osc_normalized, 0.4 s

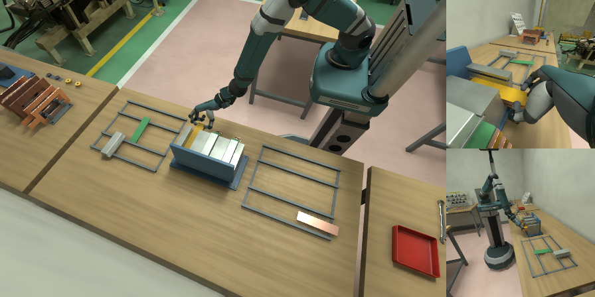R 545 378 78, 5 61 -79, 100 -7 2, 18, tips 17 23 107, 17 68 108, 6 44 68. Base. Camera 266 860 842, 17 -47 -87, -95 -33 -1

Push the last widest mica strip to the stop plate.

[0.002, 0.108, 0.002, 0.049, 0.005, 0.005, 0.93, 0.000, 0.000, 0.000, 0.000, 0.000, 0.000, 0.000, 0.000, -0.020, 0.000, 0.000, 0.000]
